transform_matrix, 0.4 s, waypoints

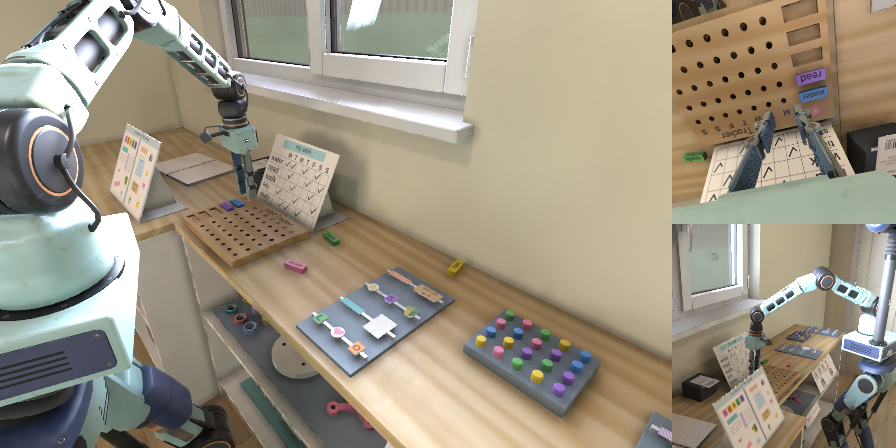R 347 555 852, 3 3 -100, -32 95 1, 35. Base. Camera 204 -480 1281, 33 82 -48, 92 -38 -2
matrix: -0.946 -0.322 0.030 0.347 -0.322 0.946 0.026 0.555 -0.037 0.014 -0.999 0.852; gripper: 0.035
base: 0.000 0.000 0.000

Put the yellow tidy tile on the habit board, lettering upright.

matrix: -0.929 -0.361 0.085 0.408 -0.358 0.932 0.050 0.423 -0.097 0.015 -0.995 0.853
